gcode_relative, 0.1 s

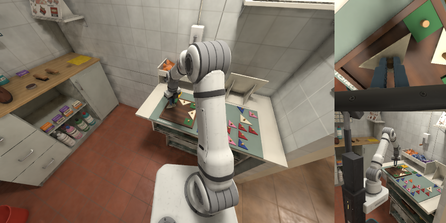R 586 164 73, 0 0 -100, 64 -77 0, 10. Base. Camera 1 157 662, 64 5 -76, 8 -100 0

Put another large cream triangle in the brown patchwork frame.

G91 G1 X0.3 Y1.4 Z-2.1 A0.2 B0.1 C0.6 S0.4
